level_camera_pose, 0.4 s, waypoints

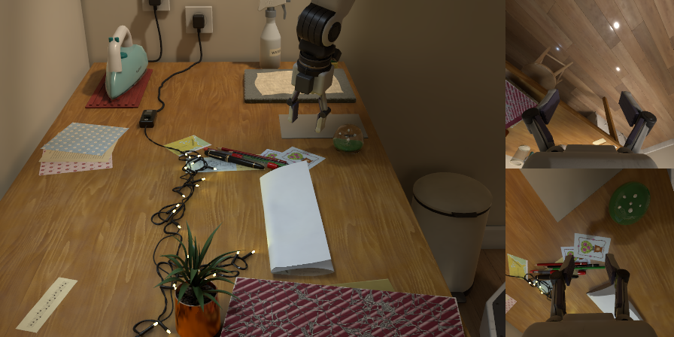R 115 522 1177, -5 98 18, 86 14 -50, 53. L 596 377 479, 0 100 0, 72 0 -70, 96. Camera 1366, 0 48 88, 100 0 0
R529631544495598518586514450053 L649594370500600500572500430096

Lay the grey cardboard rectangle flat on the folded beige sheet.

R535632563498596528596509475049
